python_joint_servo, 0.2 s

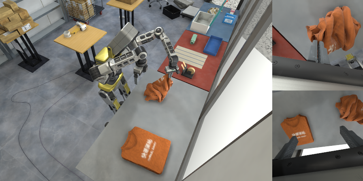R joints 161 33 -124 86 -36 107 -137, 353 -195 536, 0 0 -100, 0 100 0, 110. L joints 119 31 -126 88 -63 72 -5, 495 178 237, 0 0 -100, -76 -64 0, 4. Torso joints 433. Base. Camera 653 -903 1391, -25 55 -80, 90 43 1
right.servo_j([2.802, 0.578, -2.171, 1.505, -0.633, 1.863, -2.391])
right.gripper.move(0.110)
left.servo_j([2.078, 0.542, -2.204, 1.541, -1.107, 1.261, -0.084])
left.gripper.move(0.004)
torso.move(0.433)
base.move(0.000, 0.000, 0.000)

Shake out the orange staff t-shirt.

left.servo_j([2.122, 0.565, -2.185, 1.579, -1.106, 1.258, -0.050])
left.gripper.move(0.006)
